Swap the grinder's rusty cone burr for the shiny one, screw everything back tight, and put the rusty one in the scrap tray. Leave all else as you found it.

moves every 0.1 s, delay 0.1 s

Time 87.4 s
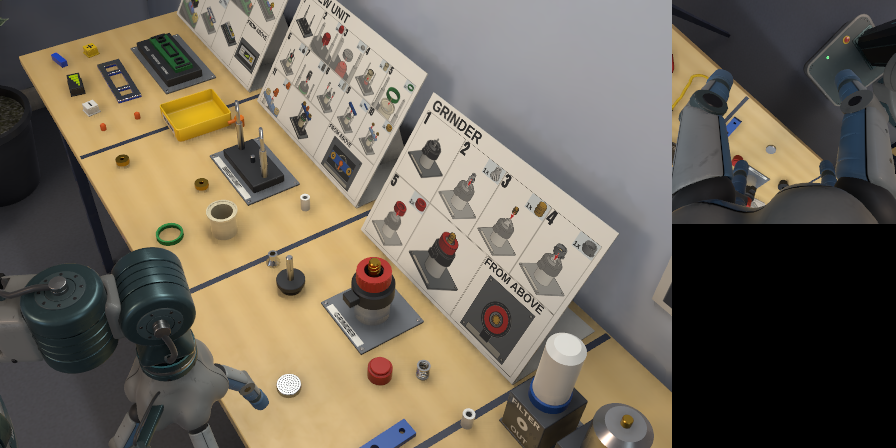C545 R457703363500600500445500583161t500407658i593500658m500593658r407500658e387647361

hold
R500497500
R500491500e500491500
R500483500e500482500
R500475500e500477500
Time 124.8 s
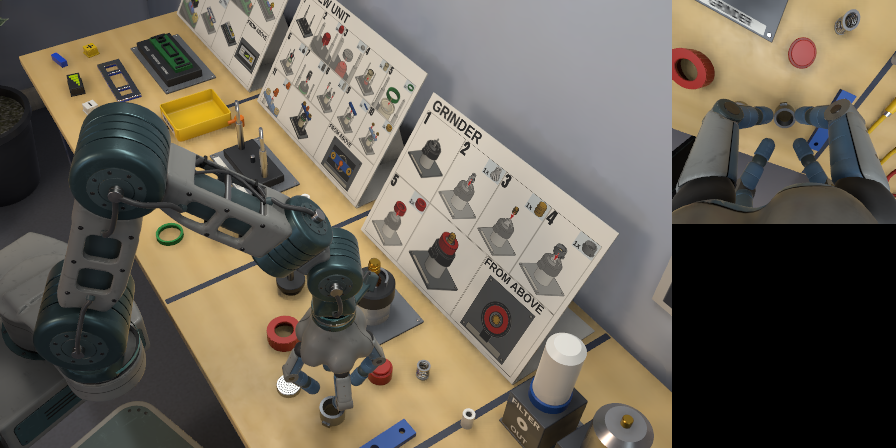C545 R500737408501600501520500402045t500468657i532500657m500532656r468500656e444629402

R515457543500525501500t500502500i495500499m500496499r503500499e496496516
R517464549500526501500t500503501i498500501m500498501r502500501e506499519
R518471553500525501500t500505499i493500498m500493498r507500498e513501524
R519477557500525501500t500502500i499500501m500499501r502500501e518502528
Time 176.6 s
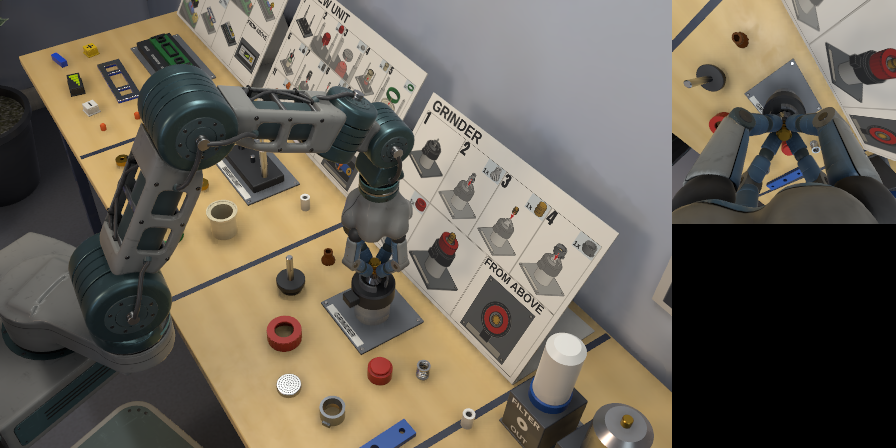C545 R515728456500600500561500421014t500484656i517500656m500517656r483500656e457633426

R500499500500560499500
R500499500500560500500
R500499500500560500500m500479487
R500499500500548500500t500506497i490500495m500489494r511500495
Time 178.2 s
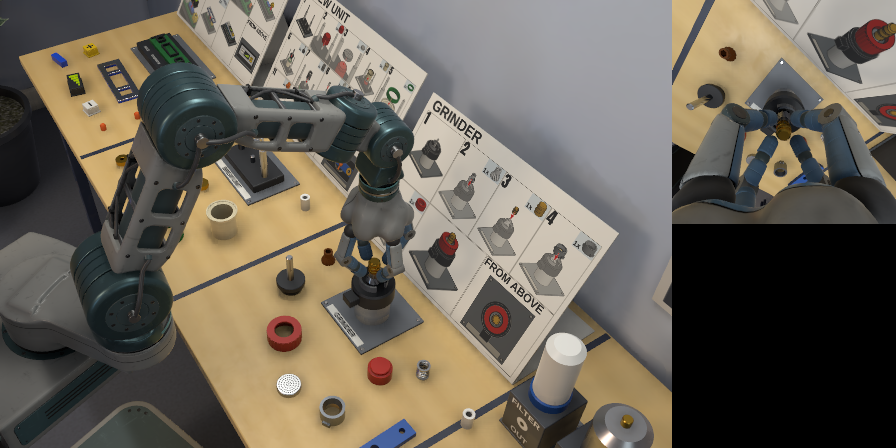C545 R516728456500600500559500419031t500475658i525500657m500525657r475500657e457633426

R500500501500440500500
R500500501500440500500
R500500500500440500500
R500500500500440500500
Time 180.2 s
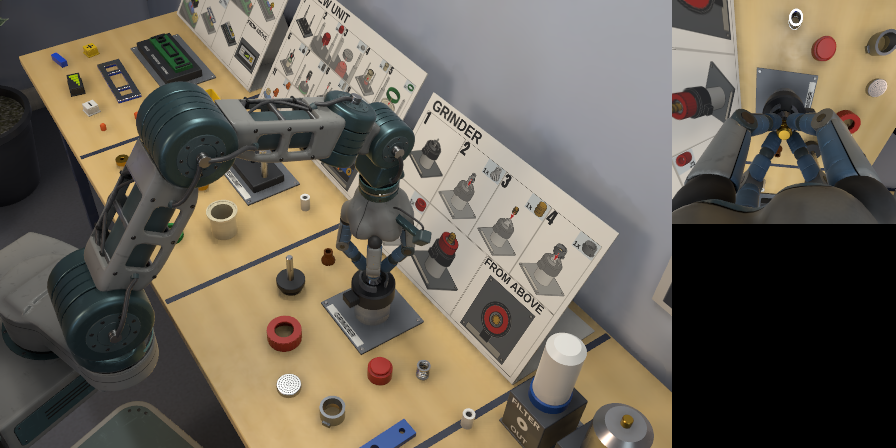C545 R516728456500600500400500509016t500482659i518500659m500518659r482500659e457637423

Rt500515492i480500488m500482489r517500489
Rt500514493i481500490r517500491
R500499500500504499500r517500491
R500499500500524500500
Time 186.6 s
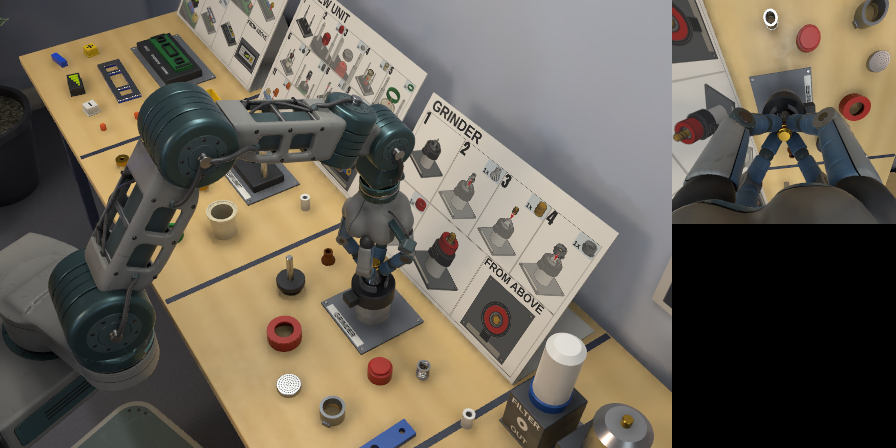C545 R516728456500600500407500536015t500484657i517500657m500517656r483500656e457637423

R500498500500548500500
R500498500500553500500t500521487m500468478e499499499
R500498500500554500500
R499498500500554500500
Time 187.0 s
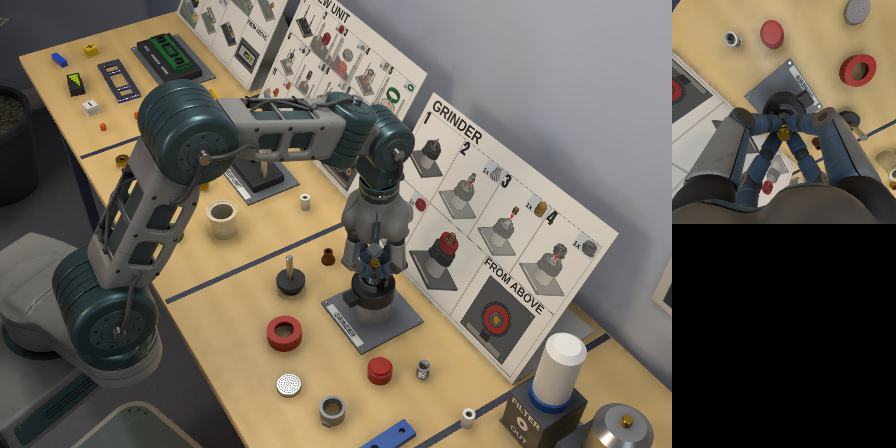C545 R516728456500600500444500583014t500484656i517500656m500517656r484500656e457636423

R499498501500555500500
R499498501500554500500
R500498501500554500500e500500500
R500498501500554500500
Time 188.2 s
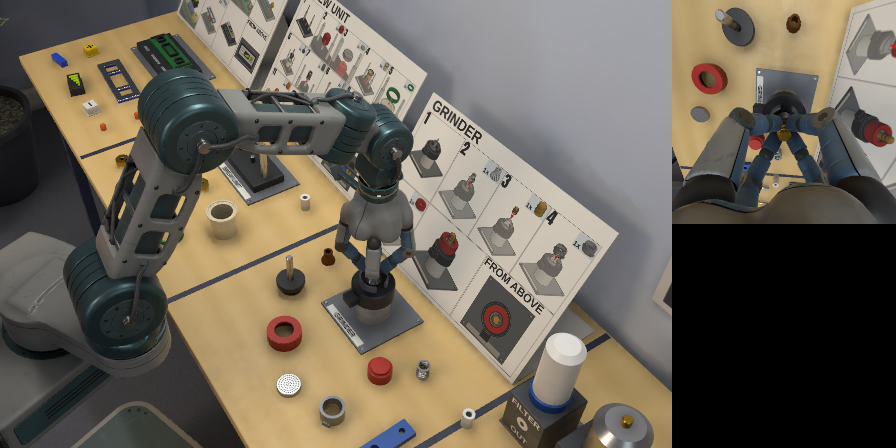C545 R515728456500600499598500479014t500484656i517500656m500517656r483500656e457634425

R500498500500523500500
R500498501500520500500
R500498500500519500500
R500498500500519500500
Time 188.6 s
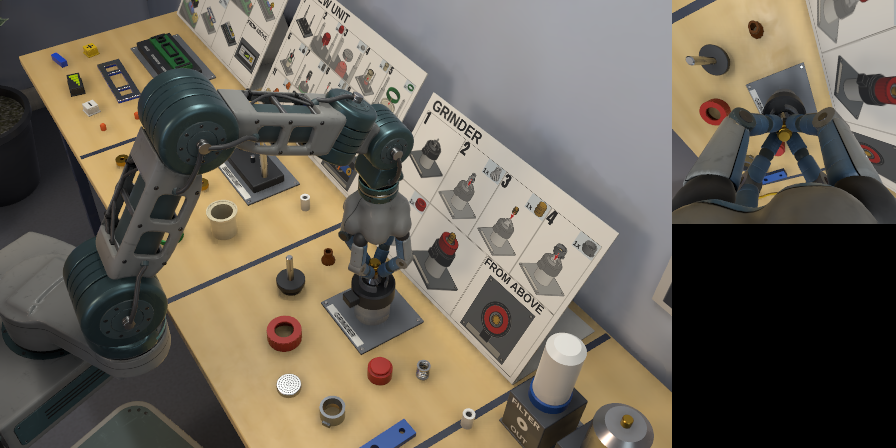C545 R515728456500600500582500443014t500484656i517500656m500517656r483500656e457634425

R500498500500519500500
R500498500500519500500
R500498500500519500500
R500498500500519500500
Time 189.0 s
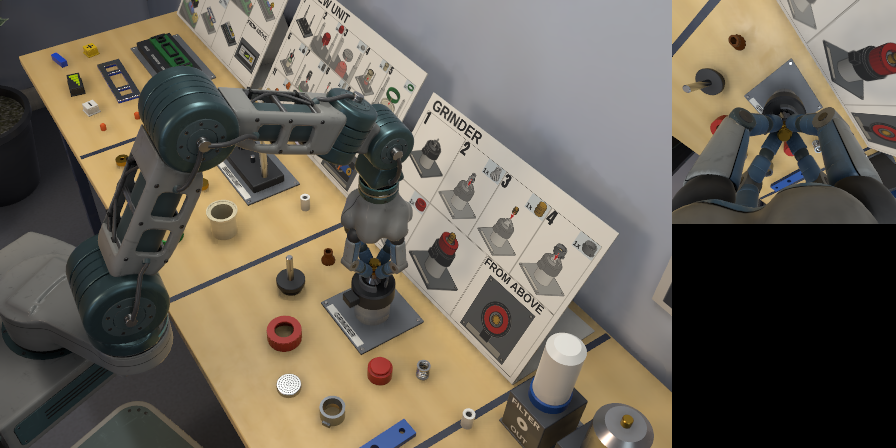C545 R515729456500600500563500422014t500484656i517500656m500517656r483500656e457633426

R500498500500519500500
R500498500500519499500
R500498500500519499500
R500498500500519500500
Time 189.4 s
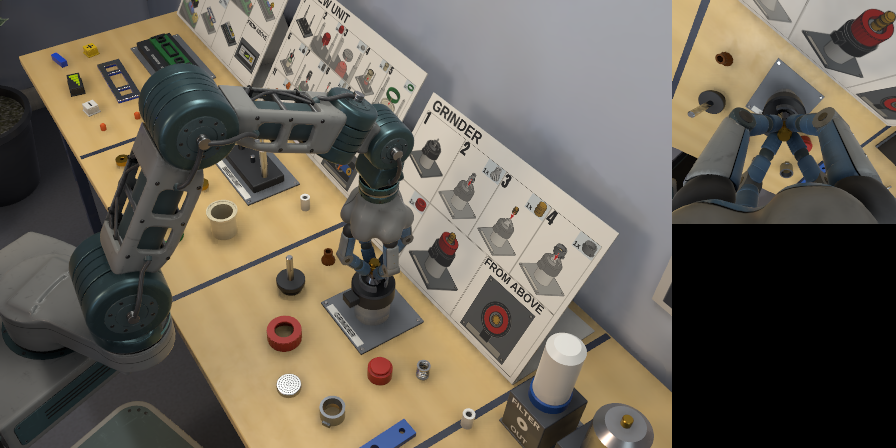C545 R515729456500600500539500408014t500484656i517500656m500517656r483500656e457633426

R500498500500519500500
R500498500500520500500
R500498500500520500500
R500498500501519500500e499501497
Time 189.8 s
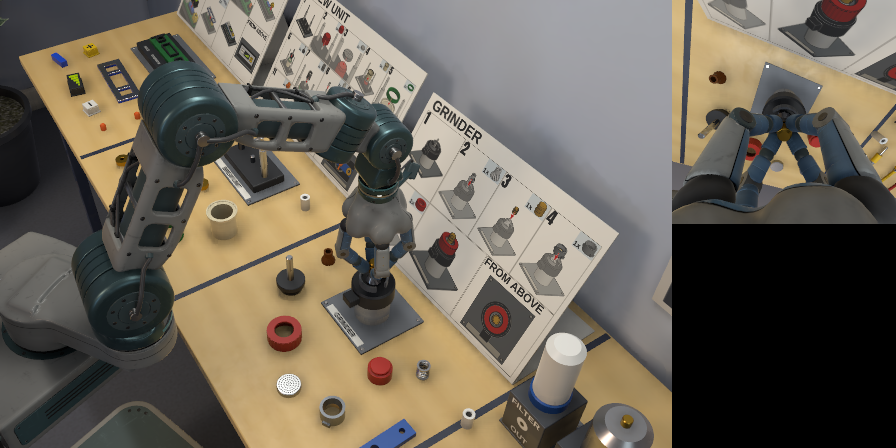C545 R516729456500600500512500401014t500484656i517500656m500517656r484500656e457632427

R500498500501516500500
R500498500500512500500
R500498500500509500500
R500500500500498500500
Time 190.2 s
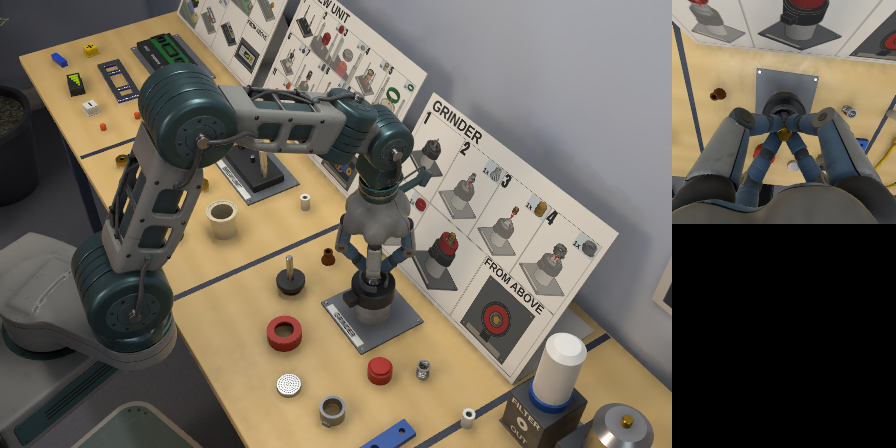C545 R516729456500600500489500401014t500484656i517500656m500517656r484500656e457633427

Rt500520488i468500478m500467477r531500478
hold
hold
hold
R500500500500502500500t500514492i476500485m500476485r523500486
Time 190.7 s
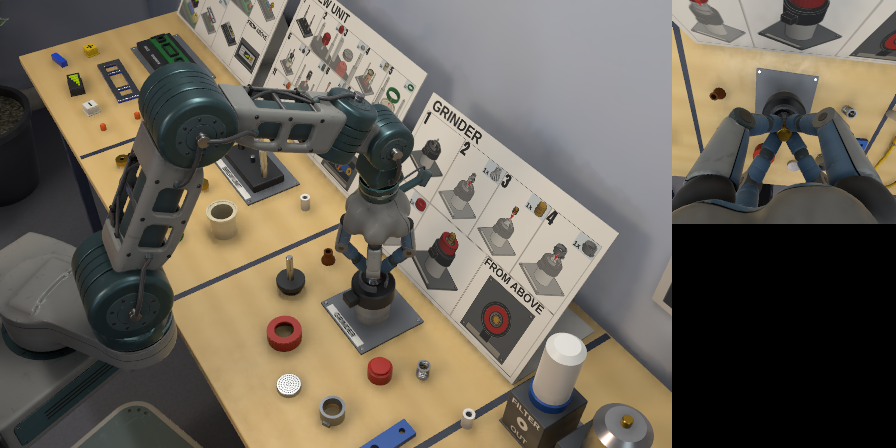C545 R516729456500600500491500400014t500484656i517500656m500517656r484500656e457633427

R500500500500503500500t500504498i493500497m500493497r507500497
R500500500500504500500t500499500i501500500m500501500r499500500
R499498500500504500500t500497500i503500500m500503500r497500500
R499489500t500495500i505500500m500505500r495500500
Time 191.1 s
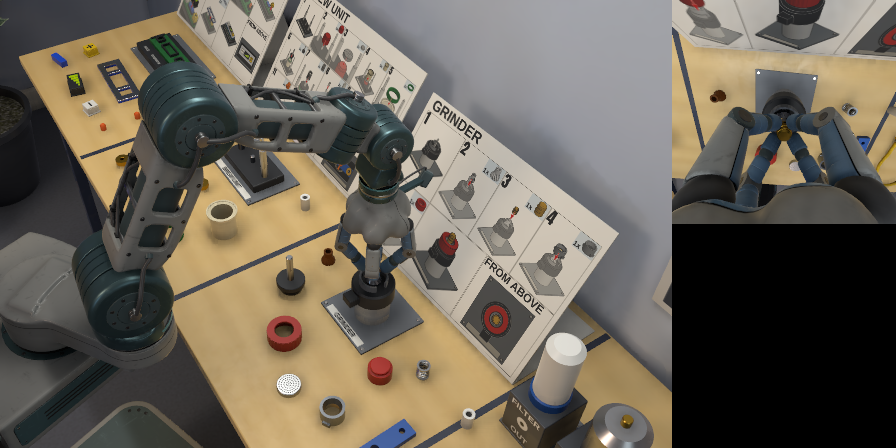C545 R516728456500600500487500401018t500482657i518500657m500519657r482500657e457633427

R499479499t500500499i500500499m500500499r500500499
R499474496t500496500i504500500m500504500r496500500
R497476490500499500500t500493501i506500501m500506501r494500501
R492482475500495500500i507500501m500507501r493500501
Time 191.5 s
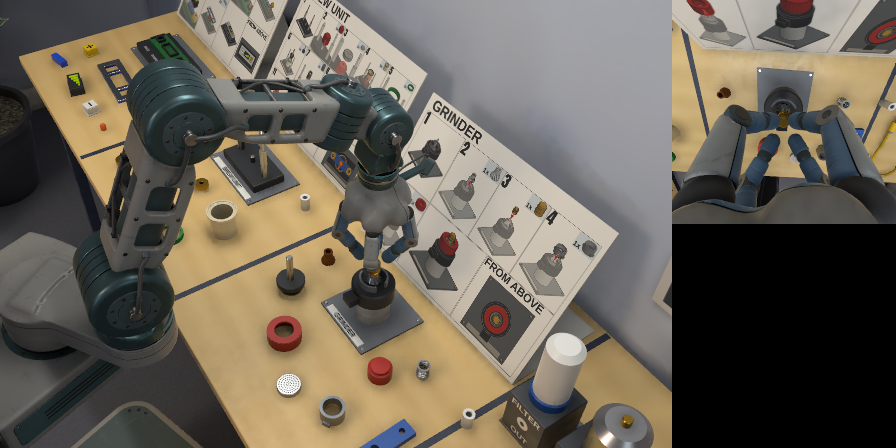C545 R515720455500600500486500401025t500478656i522500657m500522657r478500656e454631426

R487489459500492500500t500493501i507500501m500507501r493500501
R484499448500489501500t500495500i506500500m500505500r494500500
R483508444500487501500t500495500i506500500m500506500r494500500
R482517445500487500500t500496500i505500500m500505500r495500500
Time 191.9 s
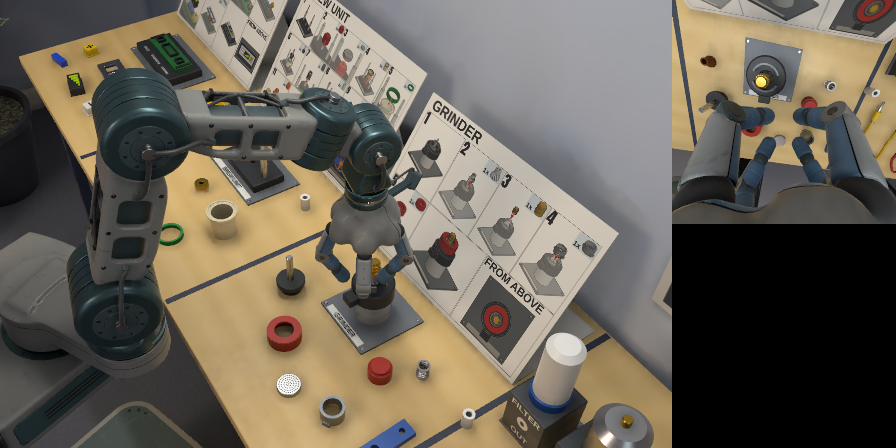C545 R510717437500600500499500400042t500469657i530500658m500530657r470500657e446628416

R481523446500487500500t500495500i506500500m500506500r494500500e485500472
R483531449500486500500t500495500m500505500r495500500
R485538454500486500500t500495500i505500500m500505500r495500500
R488543465499489500500t500496500i504500500m500504500r496500500
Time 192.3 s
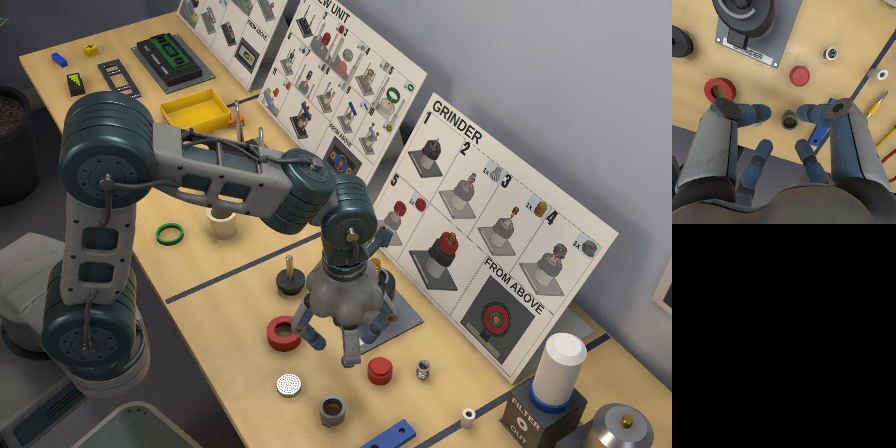C545 R502728415500600501519501402054t500463657i536500658m500537658r464500657e440628405

R491543476499491500500t500497500i503500500m500503500r497500500
R496535487i502500500r498500500
R498524495500498500500
R499512499
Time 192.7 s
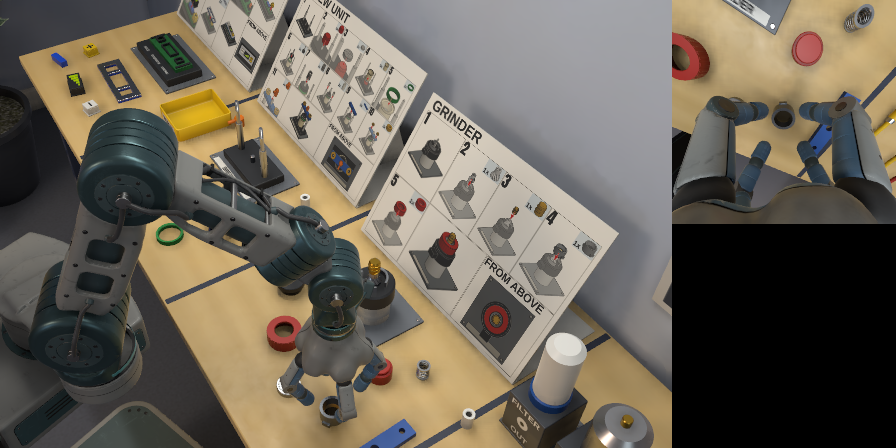C545 R500745406500600500529500404061t500460657i540500658m500540658r460500657e446630401

hold
hold
hold
hold
R499508500t500502499i496500499m500496499r503500499
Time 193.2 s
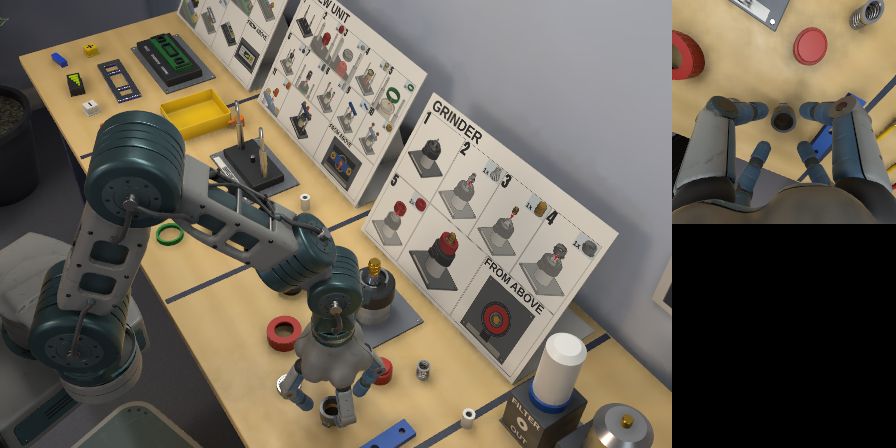C545 R499747406500600500530500405062t500460657i540500658m500540658r460500657e448631401

R499515500t500506498i490500497m500490497r510500497
R499518500t500504500i495500500m500496500r504500500
R500515500t500508501i493500501m500493501r508500501
R499509500t500509501i491500501m500491501r508500501
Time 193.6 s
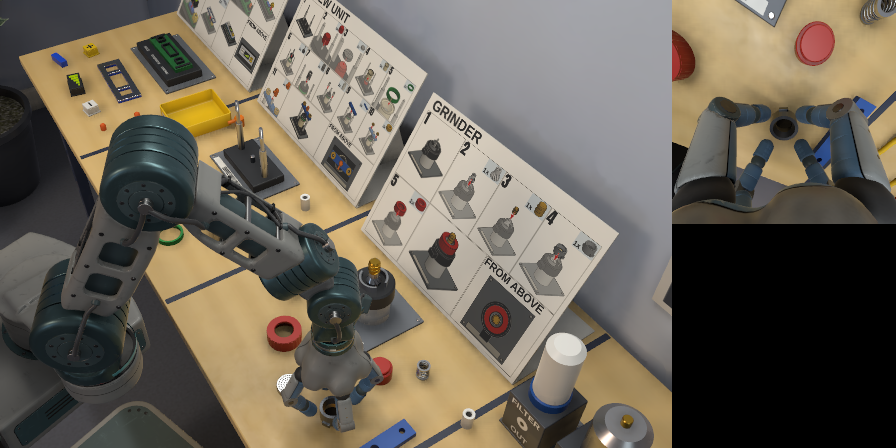C545 R499752406499600500530500405051t500464657i534500657m500534656r466500656e451633402

R500504500t500511501i489500501m500489501r510500501
Rt500502499i497500499m500497499r502500499
Rt500504497i492500496m500491496r508500496
Rt500510495i483500491m500483491r517500492
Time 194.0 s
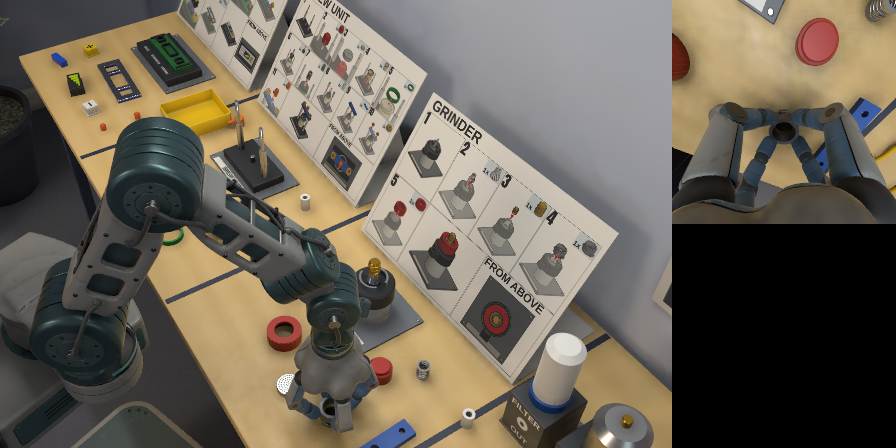C545 R499754406500600500530500405038t500472657i528500658m500528658r471500657e453634402

Rt500513494i479500489m500479489r521500490
Ri480500490m500480490
R500493500
R500483500t500511495
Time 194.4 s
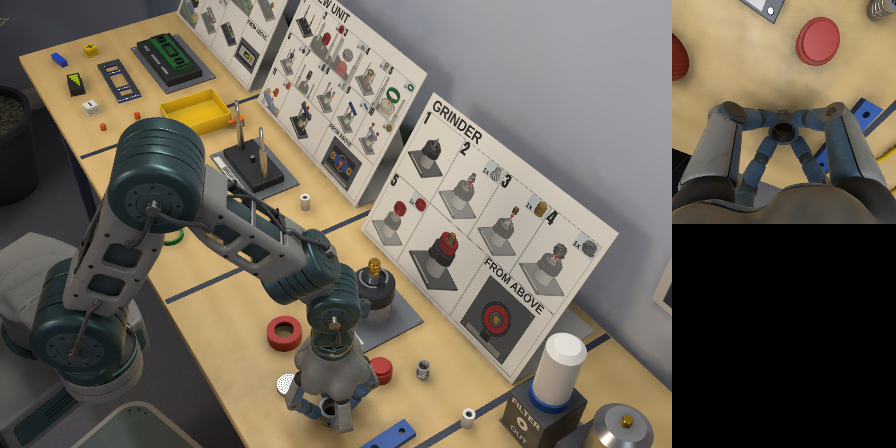C545 R499754406500600500530500405034t500473656i526500656m500527657r473500656e453634402

R501470504500496499500
R502458509500490499500
R505452517500483500500e475490502
R508451526500477501500e482494505
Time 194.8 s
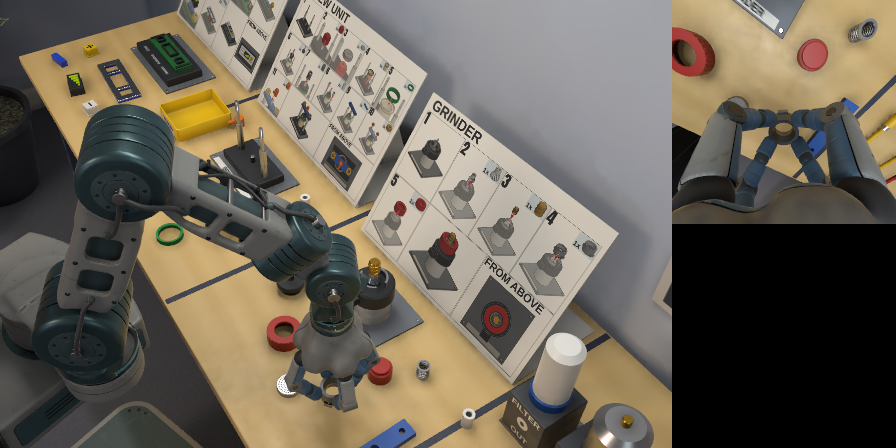C545 R499740408501600500539500408034t500473656i526500656m500527657r473500656e445630402

R512454535499474501500e491496510
R515459542499473500500
R517466547500473500500
R517472550500473501500
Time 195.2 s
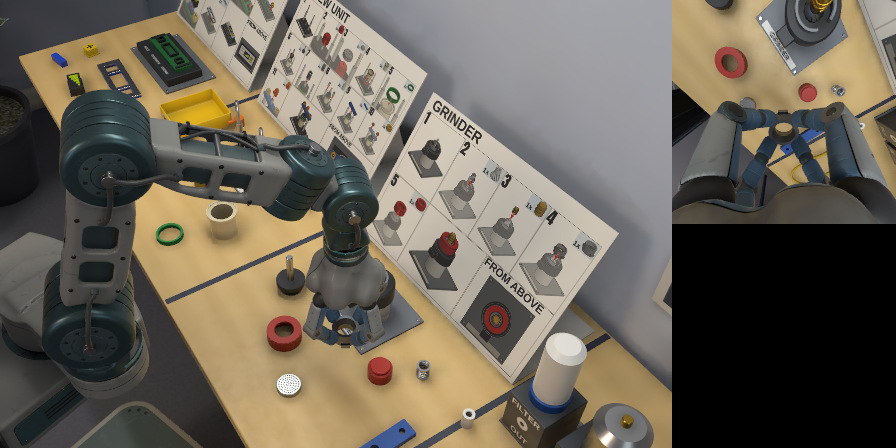C545 R505722423501600500570499428034t500473656i526500656m500527657r473500656e440628405

R517478553500474501500
R517484554500474500500
R516493549500478500500
R514501541500484500500
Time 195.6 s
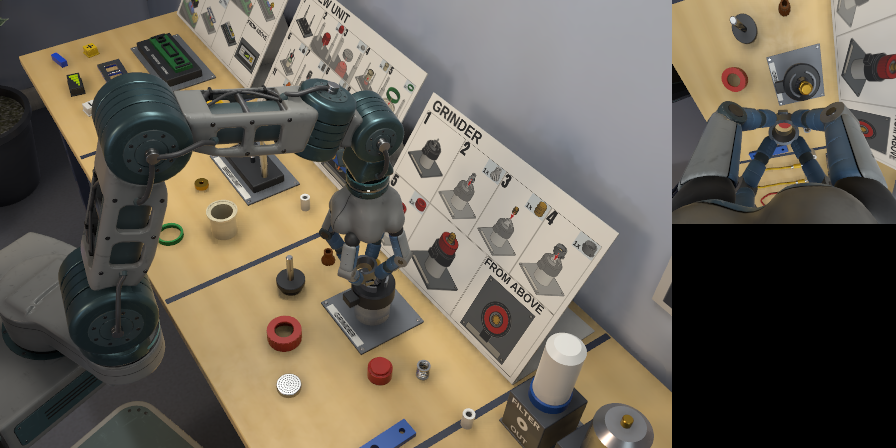C545 R512713445500600500592500460034t500473656i526500656m500527657r473500656e447629416

R511510529500490500500
R506517517
R503522507501499499500
R501523502
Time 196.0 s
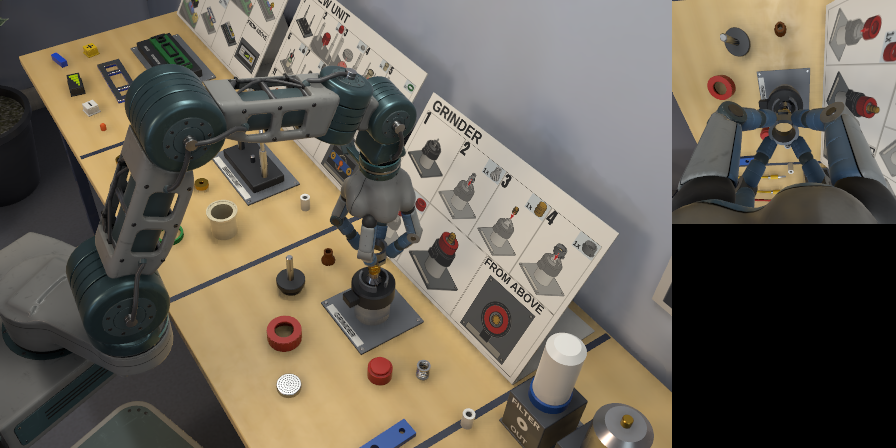C545 R516718456500600499596500472034t500473656i526500656m500527657r473500656e454632424

R500523500
R500520500500500500500
R500514499
hold
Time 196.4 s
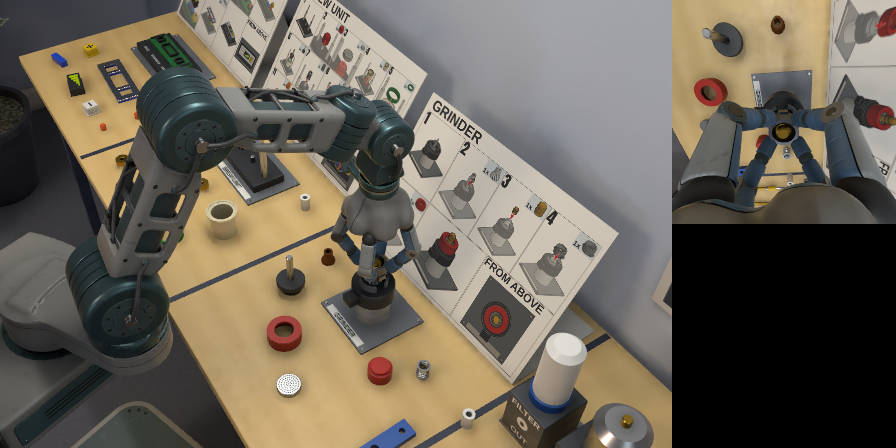C545 R516728456500600500596500472034t500473656i526500656m500527657r473500656e457633425

hold
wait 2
R499500500
R499501500
R499502500e500503497
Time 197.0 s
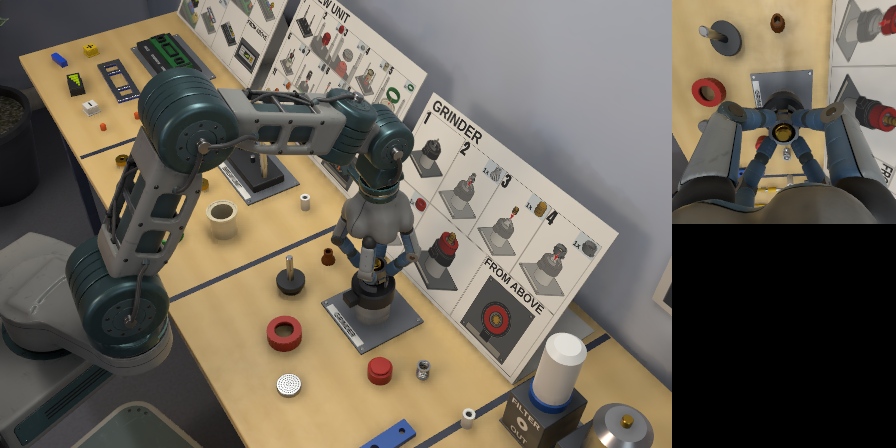C545 R516728456500600500596500472034t500473656i526500656m500527657r473500656e457634426

R499503500
R500505500
R500505501
R500506500
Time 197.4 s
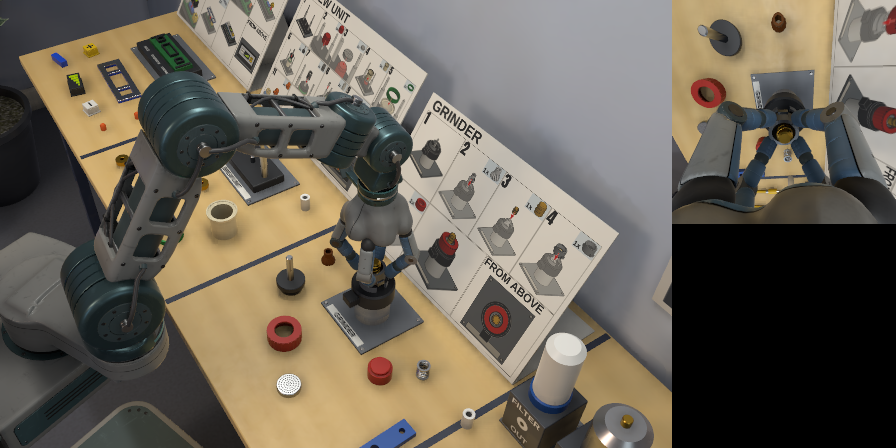C545 R515730456500600500596500472034t500473656i526500656m500527657r473500656e458635425

R500505499
R500506500
R500504500
R500502500
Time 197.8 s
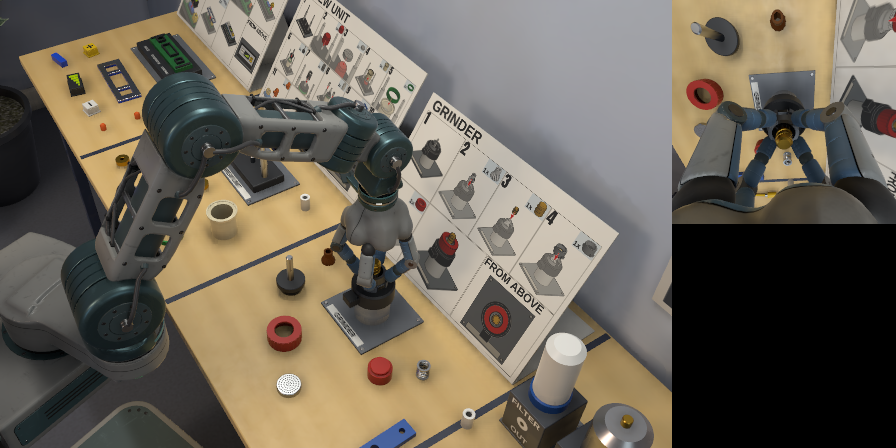C545 R515733456500600500596500472034t500474656i526500656m500527657r473500656e458635425

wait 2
Rt500506498i488500495m500488495r513500495
R500499500t500501499i498500499m500498499r502500499
Rt500498500i502500500m500502500r498500500
R500496500t500496500i503500500m500504500r496500500
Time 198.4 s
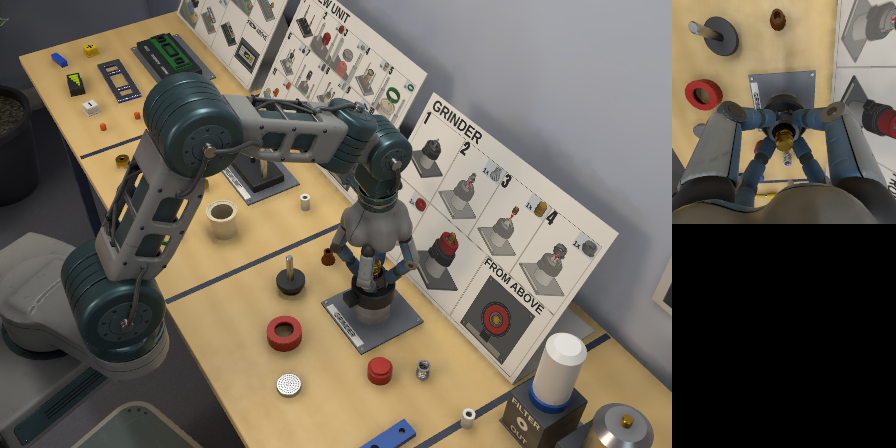C545 R515733456500600500596500472037t500472656i527500657m500528657r472500657e459635426

R500487500t500496500i504500500m500504500r496500500
R500477500
R499471500i504500500m500503500r497500500
R498469500500498500500t500496501i505500500m500505500r495500500
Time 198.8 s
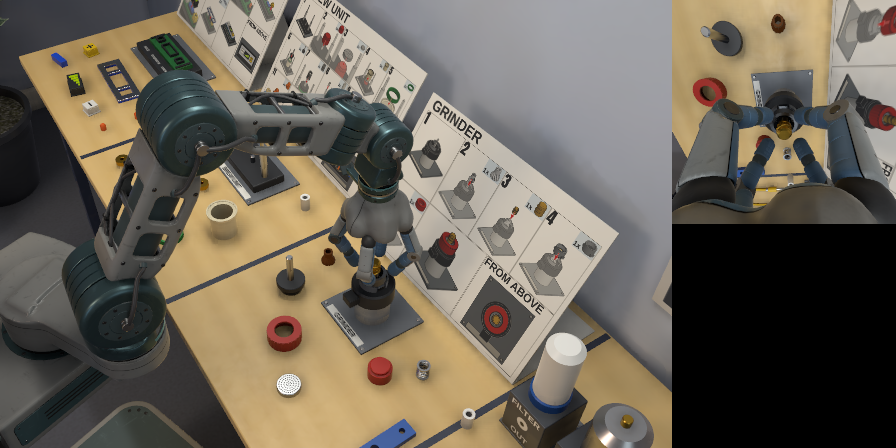C545 R515726456500600500596500472045t500468656i531500657m500532657r468500657e457634425

R490473497500493500500t500495501i505500500
R480479493500485500500t500493501i506500501m500506501r494500501
R466490488499469500500i505500501
R455502485499455500500t500494501i506500501m500506501r494500501
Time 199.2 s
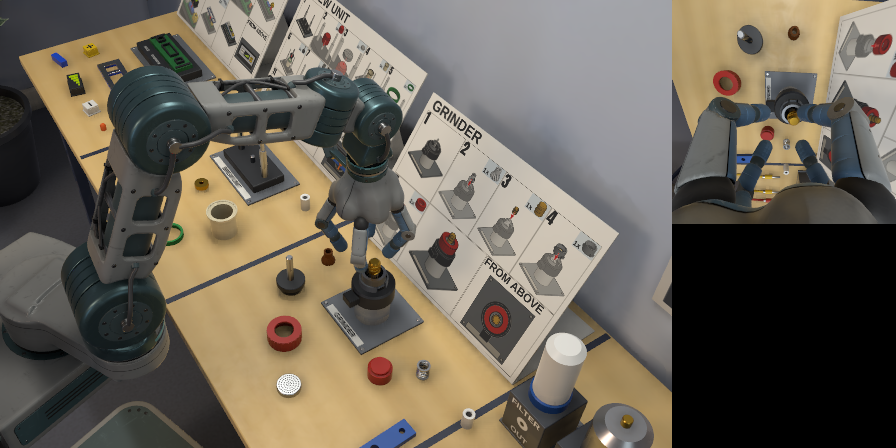C545 R510716454501600500599499488057t500462657i537500657m500537657r462500657e450630421

R450515483499448501500i505500500m500505500
R452524483500446501500t500495500i506500500m500506500r494500500
R457533485500445501500t500496500i505500500m500505500r495500500
R462539487499445501500t500496500i505500500m500505500r495500500
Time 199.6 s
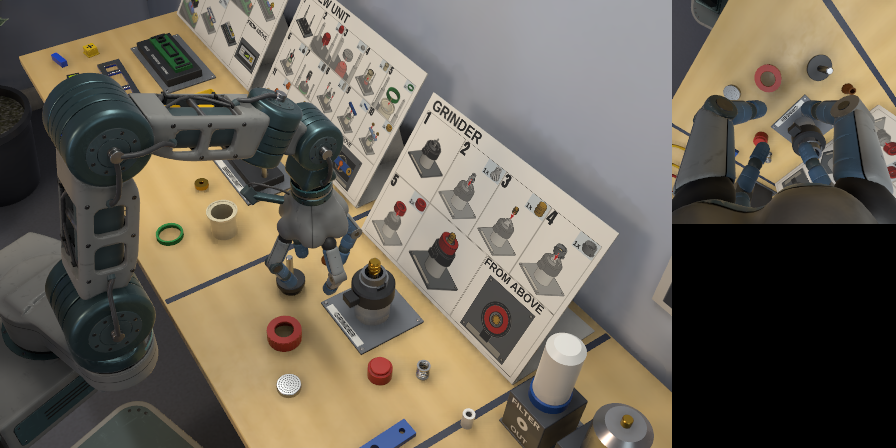C545 R490723447501600500580499560069t500456658i544500658m500544658r456500658e436626412

R471544490499450501500t500496500i504500500m500504500r496500500
R481544493500459501500t500496500i504500500m500504500r496500500
R490535496500475500500e512506508
R496524498500489500500e510506506
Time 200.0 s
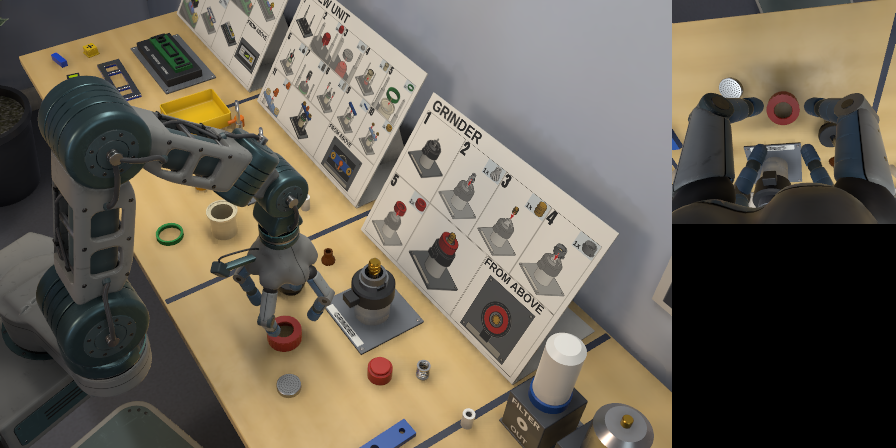C545 R479742443500600500526500597078t500451658i549500658m500548658r452500658e435627411

R499512499e506504503
hold
hold
hold
